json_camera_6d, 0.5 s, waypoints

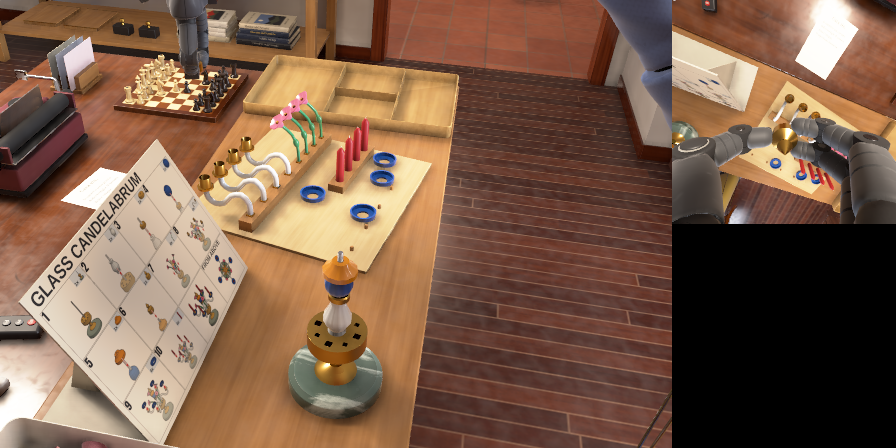R -256 -278 1241, -3 80 60, -12 -60 79, 19, tips 0 -24 158, 15 17 160, -15 18 160. Base. Camera 861, 3 -80 -59
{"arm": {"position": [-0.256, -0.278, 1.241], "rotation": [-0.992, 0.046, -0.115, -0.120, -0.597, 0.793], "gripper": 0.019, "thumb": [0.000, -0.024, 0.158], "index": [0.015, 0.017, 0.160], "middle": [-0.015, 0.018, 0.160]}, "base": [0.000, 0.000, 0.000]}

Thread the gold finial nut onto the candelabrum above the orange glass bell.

{"arm": {"position": [-0.243, -0.200, 1.115], "rotation": [-0.916, 0.210, -0.341, -0.399, -0.549, 0.735], "gripper": 0.004, "thumb": [0.000, -0.017, 0.155], "index": [0.015, 0.012, 0.157], "middle": [-0.015, 0.013, 0.158]}, "base": [0.000, 0.000, 0.000]}
